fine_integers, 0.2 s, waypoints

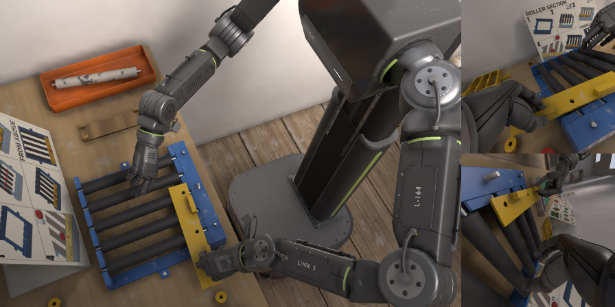R 568 -22 910, 60 -2 -80, 11 99 5, 41, tips 13 12 104, 20 66 105, 5 66 106, -8 34 55, -18 33 50. L 466 209 884, 0 -41 -91, -100 0 0, 8, tips 13 -28 104, 20 -47 106, 5 -49 105, -8 -36 47, -19 -35 42. Base. Camera 601 460 1905, -25 -41 -88, -91 41 7
56795,-2190,90995,1591,24987,201,4107,1263,1246,10430,2006,6609,10529,492,6618,10571,-848,3398,5536,-1795,3251,5001,46649,20907,88391,19902,-19856,4222,765,1251,-2761,10441,1991,-4687,10589,510,-4885,10548,-842,-3569,4694,-1878,-3519,4242,0,0,0

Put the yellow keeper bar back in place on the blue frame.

55582,-1023,91391,4060,25690,754,4133,1272,1239,10431,2004,6615,10526,550,6676,10528,-850,3402,5560,-1734,3250,4947,46639,20951,88401,19898,-19858,4205,0,1454,-3984,10041,1786,-3704,10199,571,-4705,10449,-849,-3580,4687,-1775,-3441,4295,-6,2,-4
